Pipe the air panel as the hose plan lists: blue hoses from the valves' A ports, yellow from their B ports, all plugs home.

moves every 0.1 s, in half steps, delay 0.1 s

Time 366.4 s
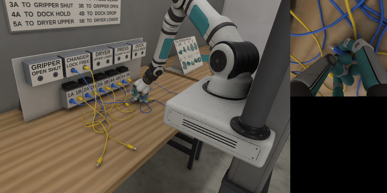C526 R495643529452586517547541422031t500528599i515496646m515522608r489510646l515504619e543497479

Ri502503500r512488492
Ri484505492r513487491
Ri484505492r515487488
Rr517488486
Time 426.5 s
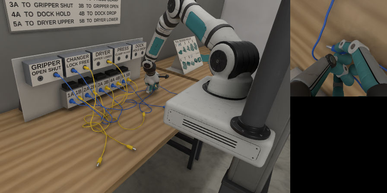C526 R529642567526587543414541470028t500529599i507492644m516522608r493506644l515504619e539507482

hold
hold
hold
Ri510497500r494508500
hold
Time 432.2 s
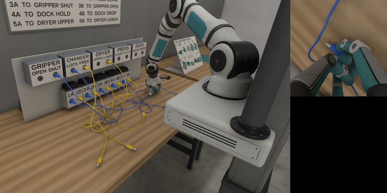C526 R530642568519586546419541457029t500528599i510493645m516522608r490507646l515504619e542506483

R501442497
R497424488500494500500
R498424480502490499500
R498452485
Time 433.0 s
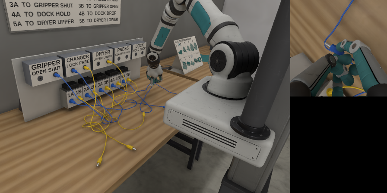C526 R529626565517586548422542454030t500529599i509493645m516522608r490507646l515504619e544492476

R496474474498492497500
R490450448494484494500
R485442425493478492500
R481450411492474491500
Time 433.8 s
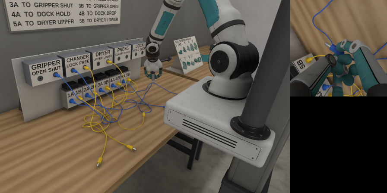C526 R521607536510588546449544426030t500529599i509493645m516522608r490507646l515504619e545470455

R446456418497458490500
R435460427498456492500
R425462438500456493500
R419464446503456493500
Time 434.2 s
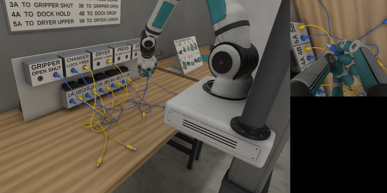C526 R506598519501588547479547414029t500528599i509493645m516522608r490507646l515504619e546462441

R412466455504456495500
R409468461504458495500
R407470465505460497500
R404470472506462499500
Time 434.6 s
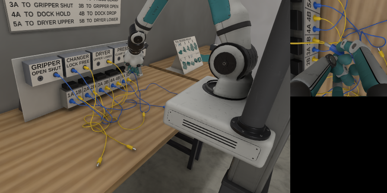C526 R485591510490586549509550414030t500529599i509493645m516522608r490507646l515504619e543461435

R404476483507466500500
R401482499507470500500
R406492522507478500500
R418500538507486503500
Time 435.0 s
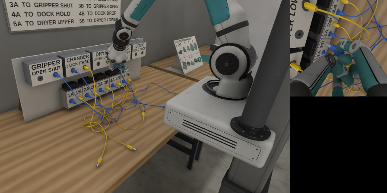C526 R463587510479584551528555421029t500528599i509493645m516522608r490507646l515504619e535464435

R439506542505492504500
R460504534
R483500518
hold
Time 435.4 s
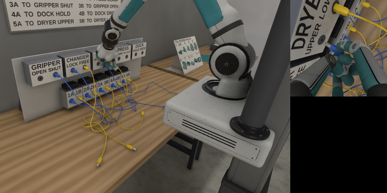C526 R452589517477582552530557423030t500529599i509493645m516522608r490507646l515504619e529470440

hold
hold
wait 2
R504498502
hold
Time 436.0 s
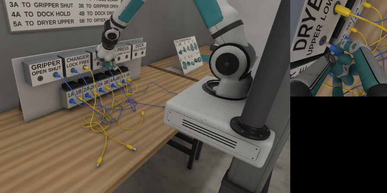C526 R453589517476582552529557423029t500528599i509493645m516522608r490507646l515504619e530470440

R505500501
hold
R503498501
hold
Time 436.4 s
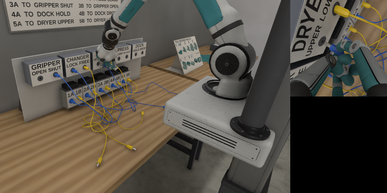C526 R453589517476582552529557423030t500529599i509493645m516522608r490507646l515504619e530470440

R501498502498498497500
R499498503494498494500
R497498502494498494500
R497498502494498494500
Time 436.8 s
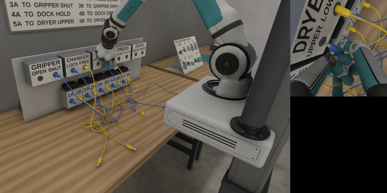C526 R452589518479585549533553422029t500528599i509493645m516522608r490507646l515504619e529470440

R498500501496496493500
R501498502497498495500
R501498502495498496500
R499498503495498496500
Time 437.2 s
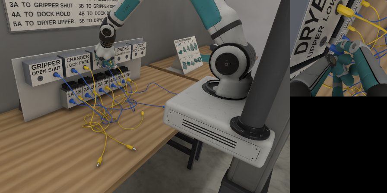C526 R451589518482587545537549421030t500529599i509493645m516522608r490507646l515504619e528471441

R496498505
R492498507499500498500
R494498506
hold
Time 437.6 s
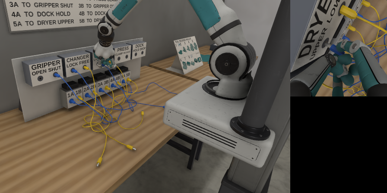C526 R450589519483588544537547420029t500528599i510493645m516522608r491508646l515504619e527473442

hold
R504498500
R508498498
R508496498
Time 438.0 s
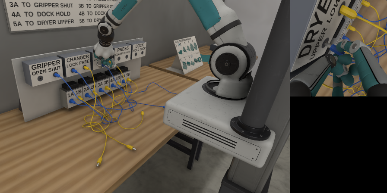C526 R451589519483588545537548420030t500529599i509493645m516522608r490507646l515504619e527472442

R507496500
R504496502
R499496503
R498498504
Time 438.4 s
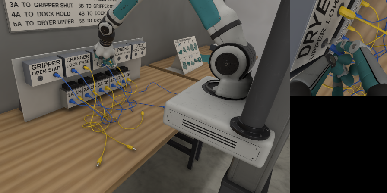C526 R451588519483588545537548420030t500529599i509493645m516522608r490507646l515504619e527472442

R498498504
hold
hold
hold
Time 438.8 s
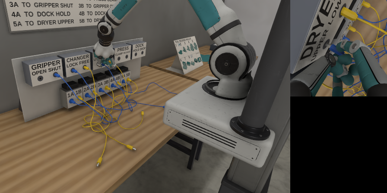C526 R450589520483588544537548420030t500529599i509493645m516522608r490507646l515504619e527473442

Ri483510487r514487487
Rr515486487
hold
hold
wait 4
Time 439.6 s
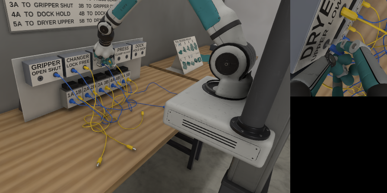C526 R450588520483588544537548420029t500529599i509493645m516522608r490507645l515504619e527473442

hold
R500498500500504500500
R498498501500510500500
R491496508500512500500
R484494512500510500500
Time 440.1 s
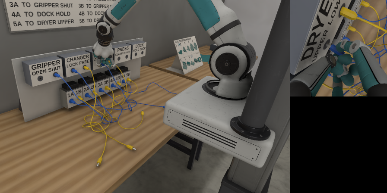C526 R449588520486588545533547418029t500529599i510493645m516522608r491508645l515504619e525474443

R486496511
R490498511501502502500
hold
R499498505
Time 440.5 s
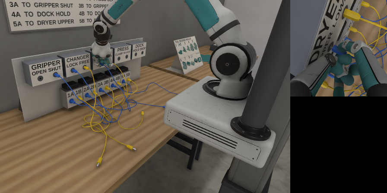C526 R448588521487588546531547417030t500528599i512496646m516522608r493511646l515504619e524475443

R504500502
R507500500
R506500499
hold
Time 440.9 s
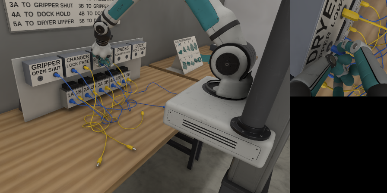C526 R448589521487588546530548417029t500529599i510493645m516522608r492509646l515504619e524475443

hold
Ri499502496r502499497
Ri509497500r494508500
Ri510497500
Ri509497500r494508500
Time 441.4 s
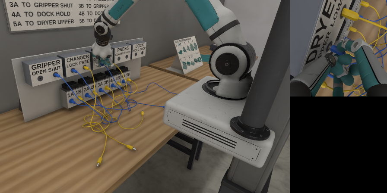C526 R448589521487588546530548418032t500528599i514492644m516522608r489512645l515504619e524475443

Ri507499501r497505501
Ri502501502r500502501
R503498501i499503502r502500501
hold
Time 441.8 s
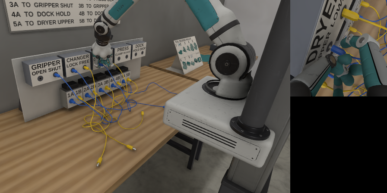C526 R448588521487588546530548418037t500529599i521491646m516522608r486518646l515504619e525475443

hold
R514502496506498506500r501499500
R522504489509494511500
R524502486510492513500
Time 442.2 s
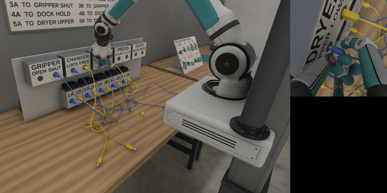C526 R450589520482586549530552420035t500528599i519493646m516522608r487517646l515504619e527473442

R522502487509494511500
R514504492504496507500
R505502497
hold
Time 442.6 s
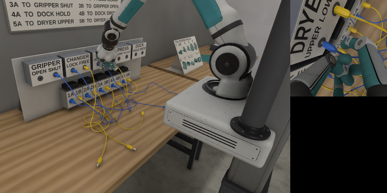C526 R452590518476582551530557423035t500529599i519493646m516522608r488516646l515504619e529470440

hold
Ri491504500r506492500
Ri487505497r508490497
Ri486505495r509489495
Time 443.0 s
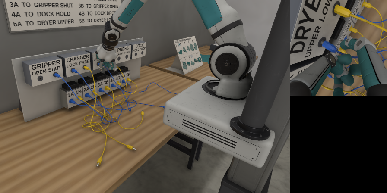C526 R452590518476582551530556423029t500528599i511497646m516522608r493510645l515504619e529470440

Ri484505492r510487492
hold
hold
hold
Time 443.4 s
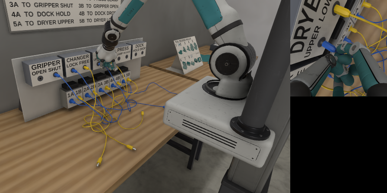C526 R453590518476583551530556423027t500529599i507496645m516522608r494506644l515504619e529470440

Rr507492494
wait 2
R496496505
R487496510
R484496512
R482496513
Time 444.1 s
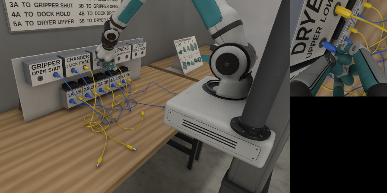C526 R451590519477583551530556423027t500528599i509499645m516522608r496508645l515504619e528471441

R480494514i480503486r508483488
R477492516i479501486r506481487
R479492515r506480487
R483494515
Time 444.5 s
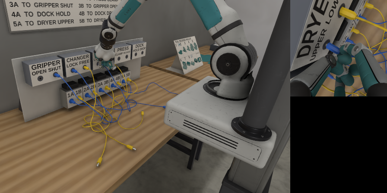C526 R449589520477583551530556423028t500529599i510501645m516522608r498510645l515504619e527473442

hold
R488496514
R487498513
hold
R494500506
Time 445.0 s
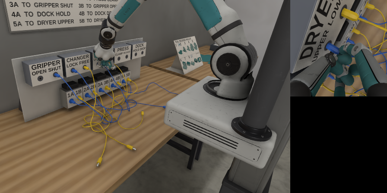C526 R449589520477583551530556423029t500528599i510501645m516522608r498511645l515504619e527473442

R504500500
R508500498
R508500498i481504487
R505498497i482505487
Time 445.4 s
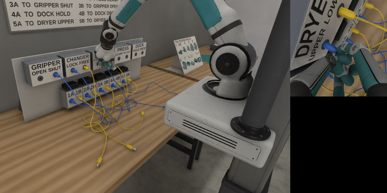C526 R451590519477583551530556423027t500529599i506496644m516522608r494505644l515504619e528471441

R502496499
hold
hold
Ri510500503r497509503
hold
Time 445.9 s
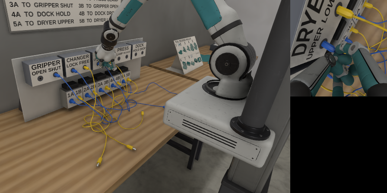C526 R451590519476583551530556423027t500528599i507495644m516522608r494505644l515504619e528471441

hold
R503498501
hold
hold
hold
